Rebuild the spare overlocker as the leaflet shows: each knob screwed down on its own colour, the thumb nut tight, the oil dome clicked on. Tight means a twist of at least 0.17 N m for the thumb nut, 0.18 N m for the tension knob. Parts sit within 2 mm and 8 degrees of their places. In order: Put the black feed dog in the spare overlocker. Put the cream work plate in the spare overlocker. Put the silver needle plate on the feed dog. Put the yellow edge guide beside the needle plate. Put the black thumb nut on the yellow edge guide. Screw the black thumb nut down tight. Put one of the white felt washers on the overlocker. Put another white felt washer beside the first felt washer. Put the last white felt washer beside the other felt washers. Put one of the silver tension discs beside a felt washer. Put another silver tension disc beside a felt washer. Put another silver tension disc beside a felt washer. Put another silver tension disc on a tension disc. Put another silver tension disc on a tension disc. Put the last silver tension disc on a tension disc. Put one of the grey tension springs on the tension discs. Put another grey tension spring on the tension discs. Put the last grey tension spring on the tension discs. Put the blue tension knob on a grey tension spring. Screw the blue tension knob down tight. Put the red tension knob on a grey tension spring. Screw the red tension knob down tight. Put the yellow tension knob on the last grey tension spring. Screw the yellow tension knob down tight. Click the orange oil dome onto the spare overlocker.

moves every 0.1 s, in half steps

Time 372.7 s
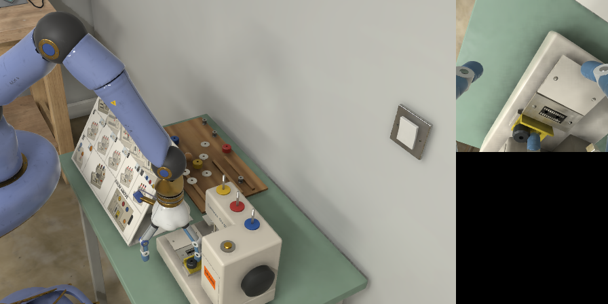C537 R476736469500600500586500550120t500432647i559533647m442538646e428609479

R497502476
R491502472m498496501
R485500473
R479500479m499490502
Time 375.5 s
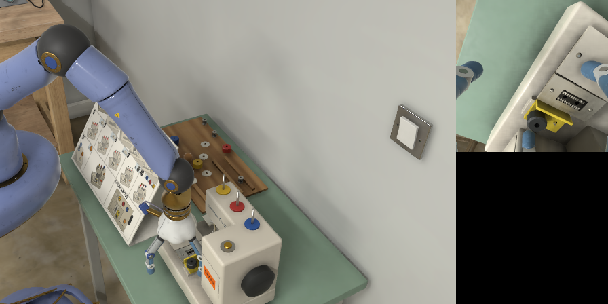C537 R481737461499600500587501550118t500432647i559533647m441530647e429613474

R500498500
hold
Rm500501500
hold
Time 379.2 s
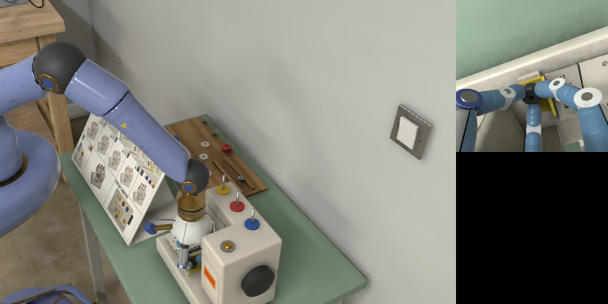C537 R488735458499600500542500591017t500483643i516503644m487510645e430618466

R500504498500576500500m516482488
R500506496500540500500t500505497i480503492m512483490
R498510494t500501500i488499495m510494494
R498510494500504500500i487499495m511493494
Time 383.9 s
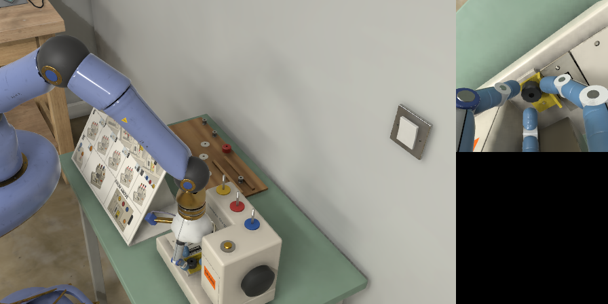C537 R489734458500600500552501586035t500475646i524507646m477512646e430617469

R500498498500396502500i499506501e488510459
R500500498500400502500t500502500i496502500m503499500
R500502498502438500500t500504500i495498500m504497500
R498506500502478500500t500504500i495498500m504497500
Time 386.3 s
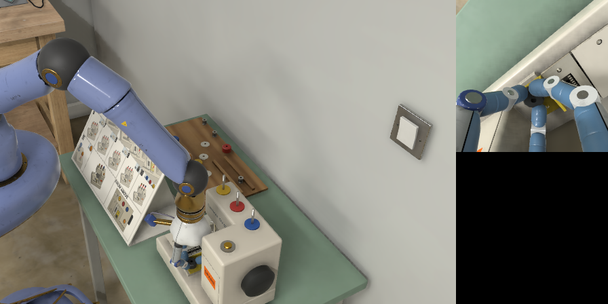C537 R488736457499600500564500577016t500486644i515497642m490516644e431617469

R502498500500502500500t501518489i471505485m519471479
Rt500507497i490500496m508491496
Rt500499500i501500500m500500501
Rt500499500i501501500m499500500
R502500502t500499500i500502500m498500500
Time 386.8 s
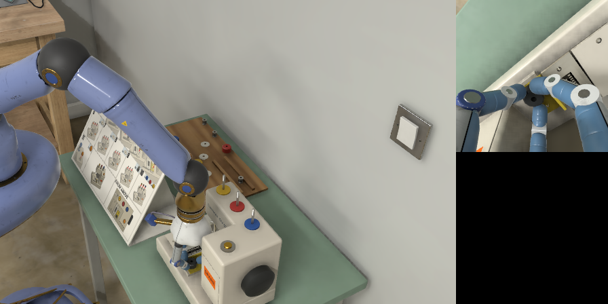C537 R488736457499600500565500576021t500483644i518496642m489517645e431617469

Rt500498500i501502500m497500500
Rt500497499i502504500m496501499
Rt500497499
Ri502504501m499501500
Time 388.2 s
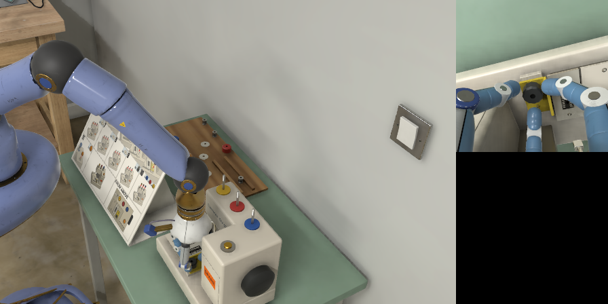C537 R488734457499600499515501599032t500476646i521510646m480514646e428618465

R500500498500438500500
R500500500502478500500
hold
hold
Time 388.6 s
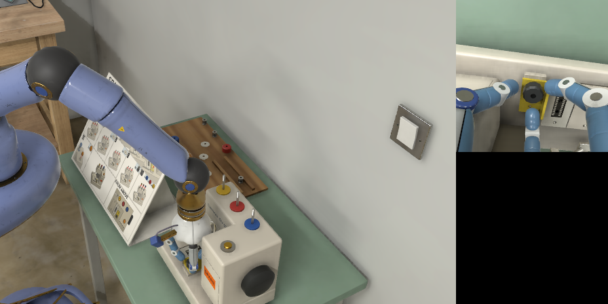C537 R488734457499600500487500599035t500474647i522512646m478513647e427618462

R498504502t500503500i498499500m503498500
R500508504t500505500i496498500m504497500
R500508502t500505500m504497500
R500506500t500501500i499500500m501499500
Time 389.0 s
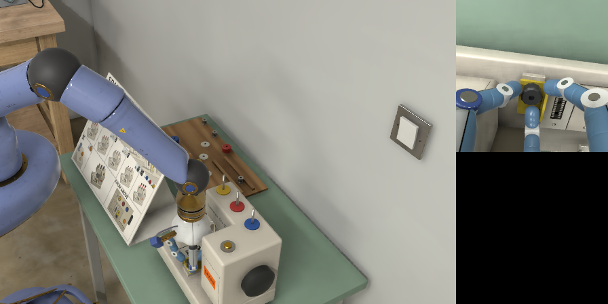C537 R488735457499600500487500599029t500479647i521511647m481511647e428619462

Rt500505497i492496496m508496496
R502504500t500514493i481489490m519489489
Rt500525486i468482478m531482477
Rt500527484i465484475m535480472
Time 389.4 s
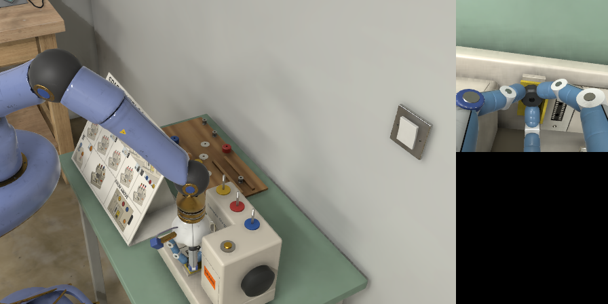C537 R488736457499600500487500599018t500483644i516506643m485509645e428620462

Rt500521488i474490484m529483479
Rt500520489i475490485m528484480
Rt500522487i472488482m531482476
Rt500517491i477492488m526485483
Ri478492488m525485483
R500500502500504500500t500518490i476491486m526484481
R500500502500522500500t500521488i473490483m530482478
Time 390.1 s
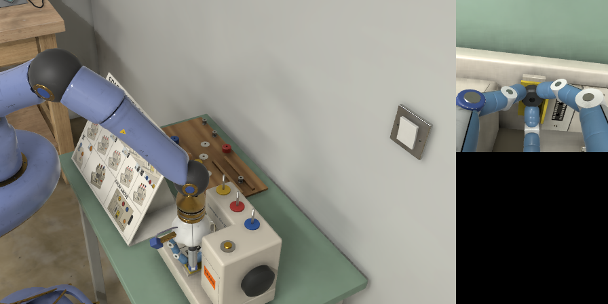C537 R488736457499600500491500600017t500484644i516505644m485509645e428619462

R500498502500540500500t500524485i470488479m532480473
R500498502500530500500t500525484i468489478m533479472
R498498502500512500500i466491477m531477472
Ri465493478m529476473
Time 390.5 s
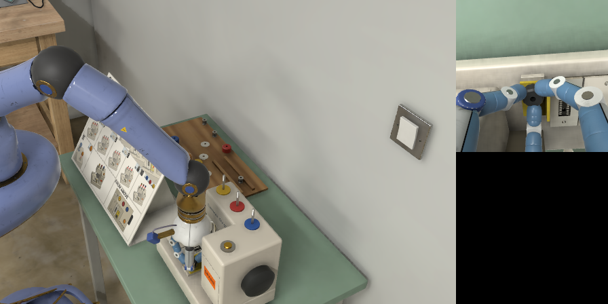C537 R488736457499600500508500600017t500484644i517502644m487510645e429619464

hold
R498498502500506500500
R498498502500524500500i465494478m529475472
R498498504500540500500
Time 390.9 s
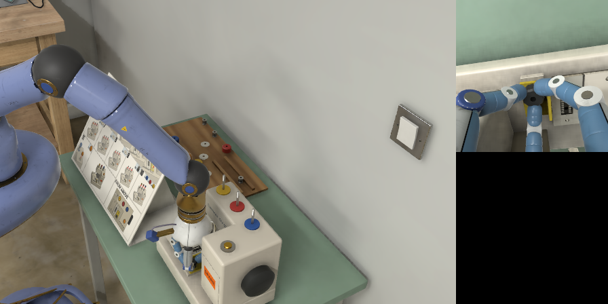C537 R489736457499600500518501598017t500484644i518501643m488511644e429619464

R498498504500532500500i464497478m529473471
hold
Ri464500479m527471471
Ri464501479
Rt500520489i471499485m525477478
Rt500507497i491499497m508491495
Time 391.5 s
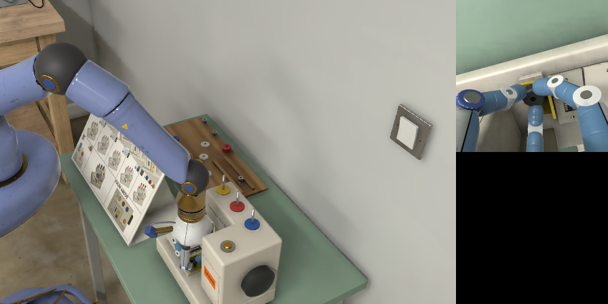C537 R489736457500600499527501596017t500484644i518500643m489512644e430618466

Rt500499500i501500500m499500500
Rt500499500i501501500m499500500
Rt500499499i502503500m498500500
Rt500499500m498500500
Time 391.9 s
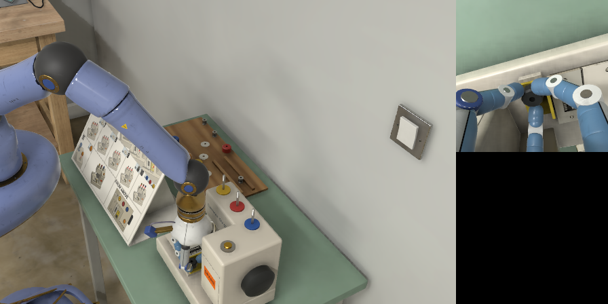C537 R488736458500600499528501596021t500481645i517498642m486513645e430618466

R498498502t500498499i504505501m498501499
Ri505505502m498501500
Ri504504502
Ri505504502
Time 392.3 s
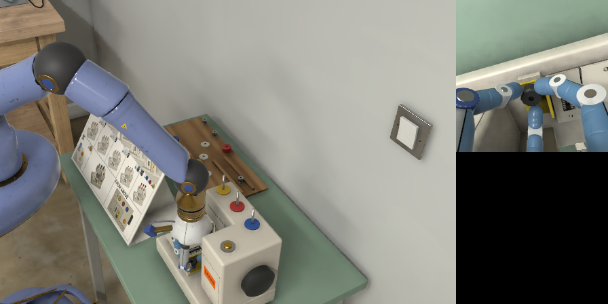C537 R488736458499600500528500596025t500479644i520501642m484514645e429618466

Rt500501500
R500498500
R500496502i505504503
R500494502
R498492500500492500500
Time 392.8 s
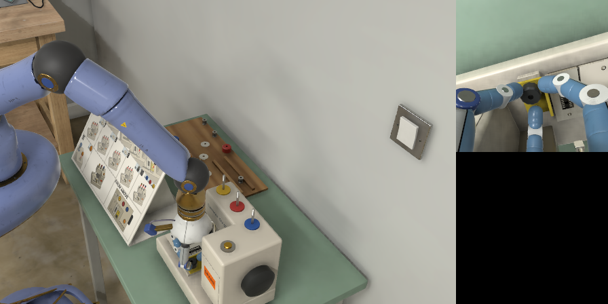C537 R488735458499600500527500596027t500480644i523504644m484514645e429618466

R500496498500454500500
R500498500500422500500t500498501i499503500m497500500
R500500498500440500500t500496502i498505501m495499501
R500500500t500496502i498506501m495499501
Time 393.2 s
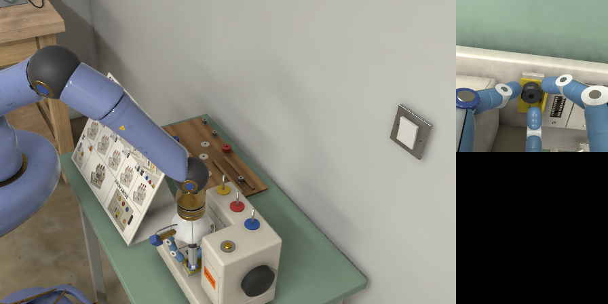C537 R488734457499600499487501599031t500477645i523508645m481513645e428618463

Rt500497501i499505501m496499501
Rt500498501
R498494500500500500500i500502501
R490472502500496500500
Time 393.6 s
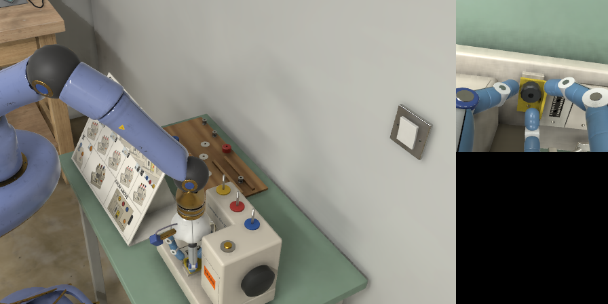C537 R488733458499600499487500599034t500475647i522512646m478513646e427618463

R478446503500490500500t500497500i503502500m497502500
R459426512500480500500t500491500i508505500m492505501
R445418526500470500500t500486500i512507500m488507501
R440422542500466502500t500483500i515509500m485508500
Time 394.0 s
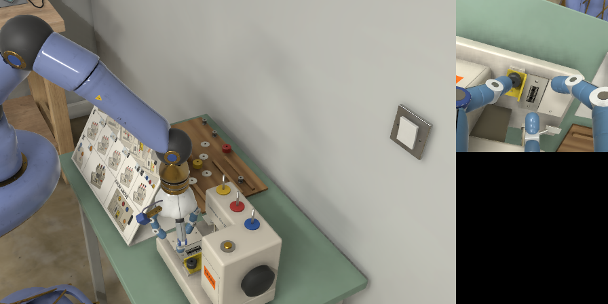C537 R478717462500600499469501595055t500463647i531518647m470518647e417605465

R442426556500466502500t500483500i516509500m484509500
R443434564502466502500t500483500i516509500m483509500
R443438570502466502500t500483500i516509500m483510500
R447444576502466502500t500487500i512507500e442460538
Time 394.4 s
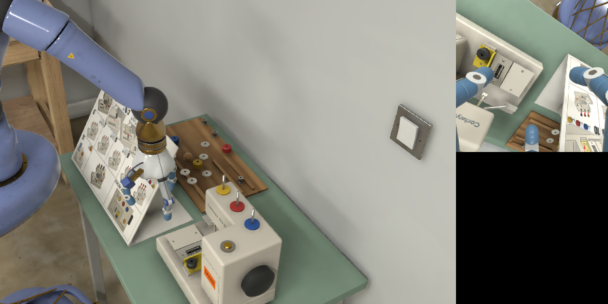C537 R466703476501600499446502584100t500442647i550529647m450529647e403592473

R451450580502466502500e446466540
R455454586500468502500e452468546
R456454594500470502500e456472552
R460458599502472502500
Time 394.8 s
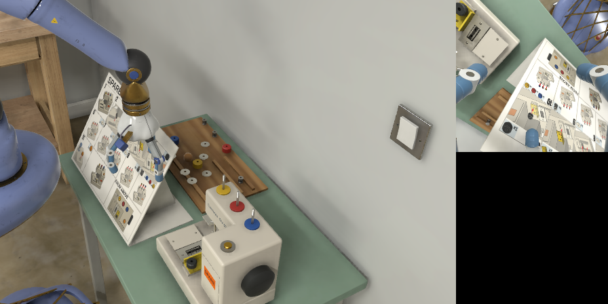C537 R456693495501600498428502569110t500437647i555531647m446531647e391585484

R464462601502474502500
R468468605502474502500
R472470607502474502500
R472474607502472502500
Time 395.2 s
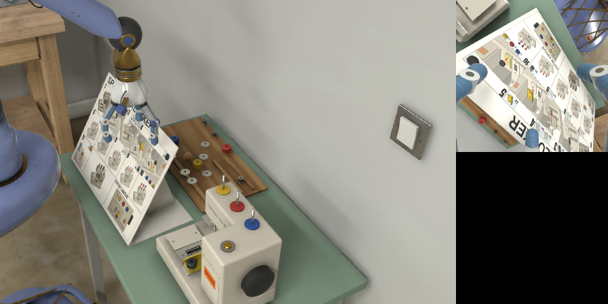C537 R449686518501600498415502553110t500437647i555531647m446531647e384582495

R474478607502472502500
R478480607502474502500
R478484609502472502500
R478490611502472502500
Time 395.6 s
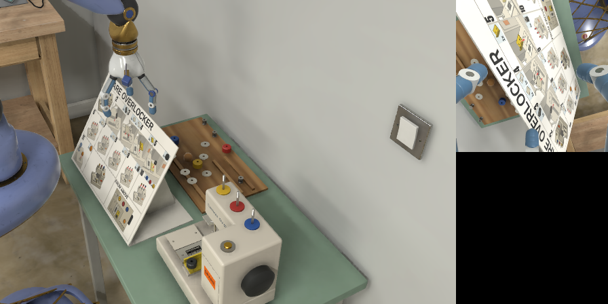C537 R444682542500600498406501534110t500437647i555531647m446531647e387582498

R476494613502472500500
R476496609504470500500
R478498603504470500500e563526519
R478500603502472500500
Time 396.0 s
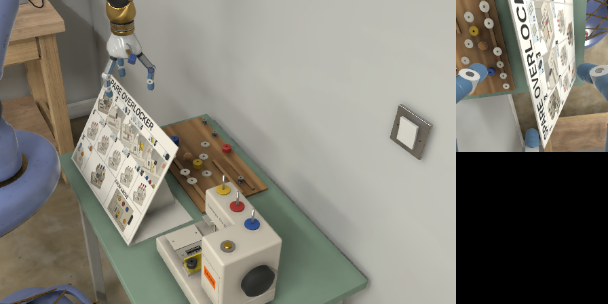C537 R440681565500600498401501512110t500437647i555531647m446531647e400586501

R478500603502472500500
R480504605502472500500
R484506603502472500500
R482504605502470500500
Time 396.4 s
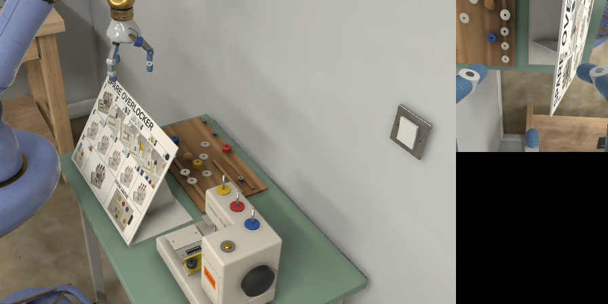C537 R436682588500600498400500491110t500437647i555531647m446531647e412594513

R478502607502472500500
R478502599502476500500
R481502583502480498500
R488502550502488498500
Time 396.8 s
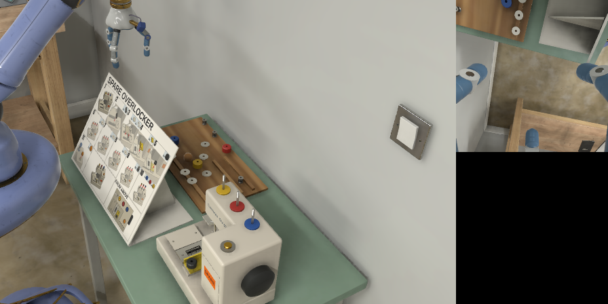C537 R431682608500600498404500474110t500437647i555531647m446531647e418604529

hold
hold
R502498498
hold
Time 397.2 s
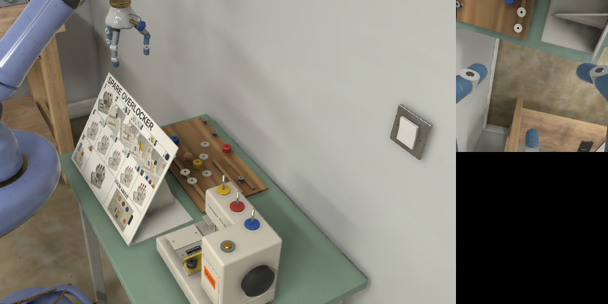C537 R431683609501600499404500473110t500437647i555531647m446531647e418605531

B506492500
B515480500
B522470500
B524467499
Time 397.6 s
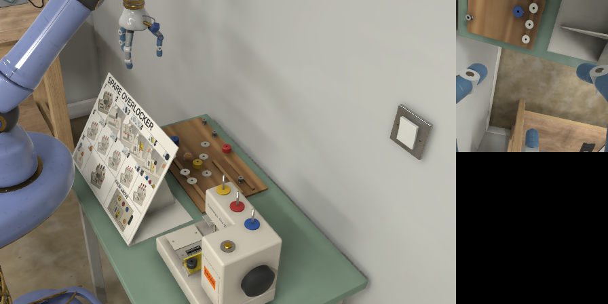C537 R444683607501600499404501473110t500437647i555531647m446531647e428605529

B521472500
B513482500
hold
hold
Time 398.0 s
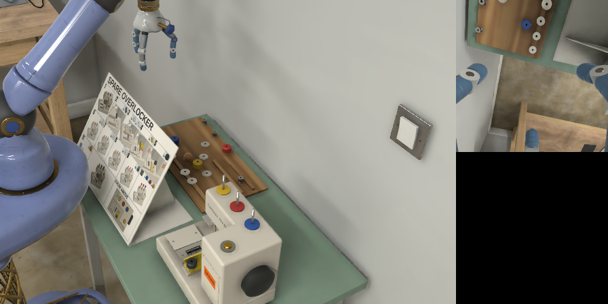C537 R451682605501600499404500473110t500437647i555531647m446531647e438605527

hold
hold
hold
hold
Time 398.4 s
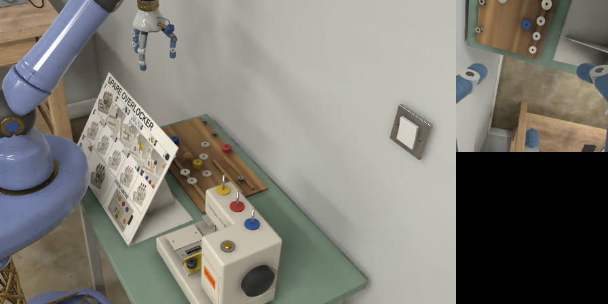C537 R451682605501600499404501473110t500437647i555531647m446531647e438605527

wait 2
Rt500499500m499500500
Rt500495501i504503501m495503501
Rt500489501i510506501m490506501
Rt500485500i514508500m486508500
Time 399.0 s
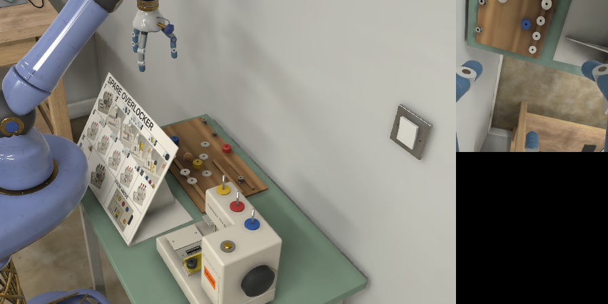C537 R451682605501600499404501473127t500428648i562536648m438536648e438605527

Rt500490500i512507499m489506499
Rt500492499
Ri502501499
hold
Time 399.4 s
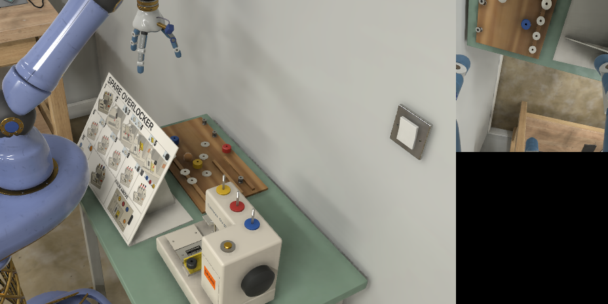C537 R451682605501600499404501473142t500418647i571541647m430540647e438605527

hold
R500534500t500506500i496498500m504498500
R502572498t500512500i491495500m509495500
R500594500t500512500i490494500m510494500
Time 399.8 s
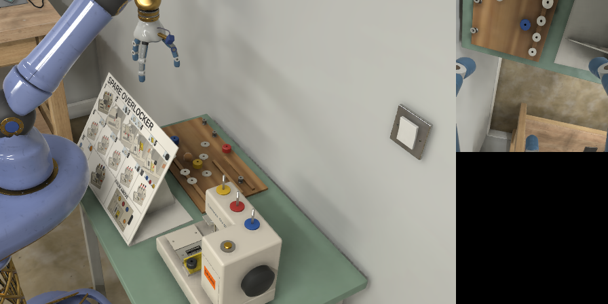C537 R451693605501600499404500473131t500427647i564537647m436537647e439607528

R500606502t500509500i490494500m509495500
R498610502t500506500i490494500m509495500
R498610500t500505500i490494500m509495500
R498608494t500505500i490494500m509495500
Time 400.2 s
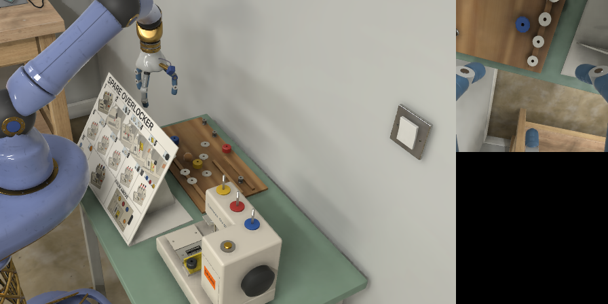C537 R451717605500600498404500473107t500435647i552530647m447530647e444616534

R498608492t500506500i490494500m509495500
R498606494t500508500i490494500m509494500e521552523
R498600496t500508500i490494499m510494500
R500580498t500508499i490494494m510494497
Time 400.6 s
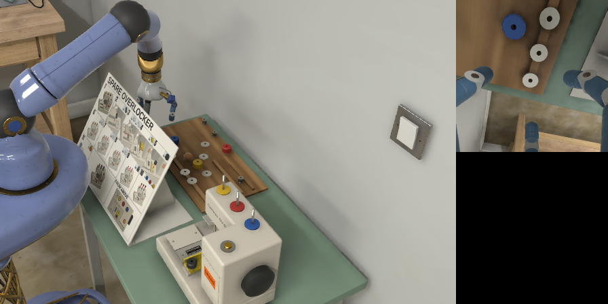C537 R451738604500600498404500473087t500443647i541524647m457525647e449627540

R500554502502498498500t500508499i489494490m510494492
R500536502t500509500i489494488m510494489
R500526500500500500500t500510498i490494492m510494489
R500516502t500512493i492495496m510495493
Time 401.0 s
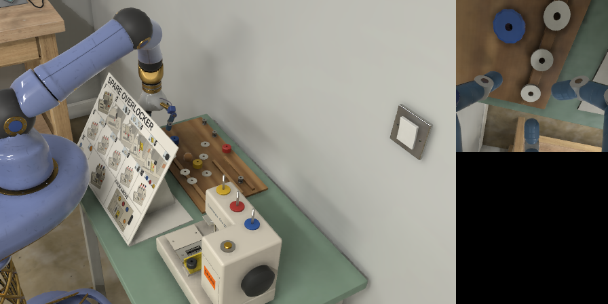C537 R451748604501600498404500473054t500456645i526515634m472516635e450633543

R500508502t500512488i498499498m508496496
Rt500511489i497498499m502499499
Rt500510493m502499499
Rt500508497
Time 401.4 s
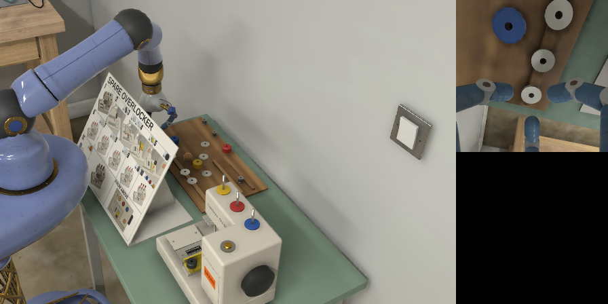C537 R451749605501600499404500472038t500471633i523513633m477513632e449634543

Rt500502502i497499499m504498499
Rt500502501i488494494m512493494
Rt500496500i500501500m500500501
Rt500502498i503502501
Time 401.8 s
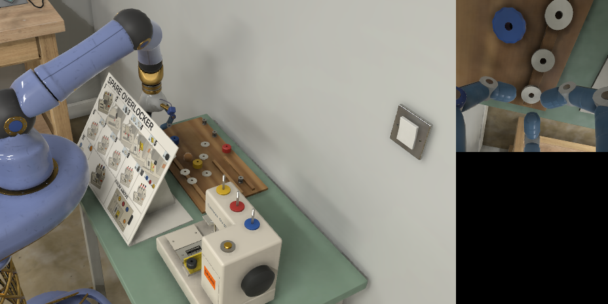C537 R451749605501600499404500472030t500472634i517510631m482510631e450634543

R500506502i506503503
R500516504
R498518502m499500500
R498512500
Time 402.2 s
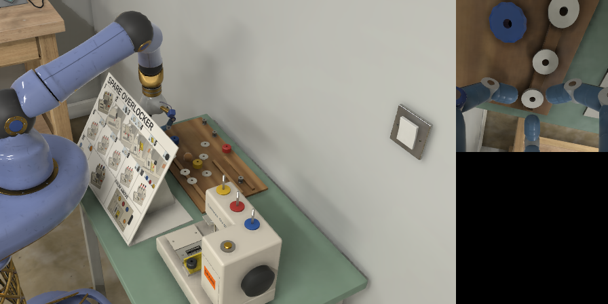C537 R451752605501600499404500472034t500475632i522512633m478513633e450636544

R498506500
hold
hold
Rt500505500i496498500m504498500
Rm505498500
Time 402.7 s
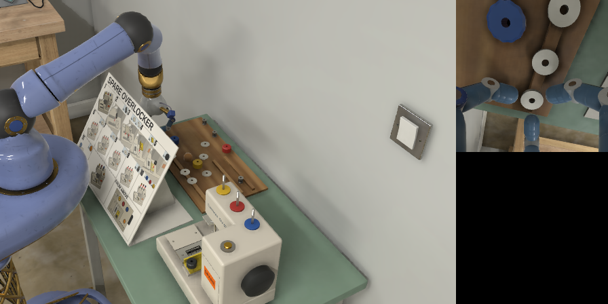C537 R450752605501600499404500472033t500476632i521512633m479512633e449636545

Rt500505500i496497500m505498500
Rt500503500i496497500m505497500
Rt500503500i496497500m504497500
Rt500503500i495498500m504497500
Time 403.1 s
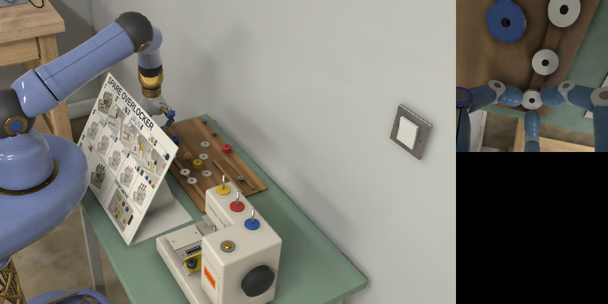C537 R450752605501600499404500472020t500481633i516509633m485509633e449636545

Rt500504500i495498500m505497500
Rt500500499i499500499m501499499
Rt500502498i496498496m504498496
Rt500504496i493496494m507496494
